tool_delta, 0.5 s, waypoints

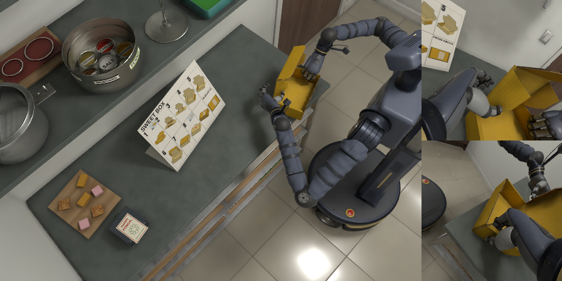R 365 1532 1104, -14 99 7, -45 0 -89, 3, tips 15 36 124, 20 53 124, 4 54 125, -13 54 121, -29 53 110. L 171 1438 977, 40 38 84, 88 9 -46, 57, tips 15 -11 124, 21 -82 125, 4 -83 125, -12 -83 122, -27 -85 109. Base. Camera 2392, -8 89 45, 100 9 0

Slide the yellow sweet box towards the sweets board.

R502500513500502501497t506540479i499481491m501489495r501496498l501497499 L502498507500500500491t500501500i500510500m500510500r500510500l500509500 B500500500
